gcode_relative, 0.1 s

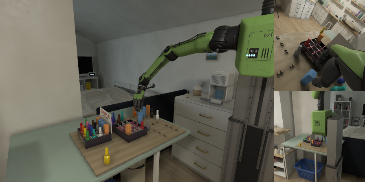R 223 -620 945, 1 1 -100, 92 40 1, 41, tips 14 19 125, 24 75 125, 6 75 125, -10 40 66. Base. Camera 880 170 1310, -61 -76 -22, -78 62 0

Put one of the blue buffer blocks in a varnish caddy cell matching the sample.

G91 G1 X-1.3 Y0.8 Z-1.7 A0.1 B0.2 C-0.8 S41.3
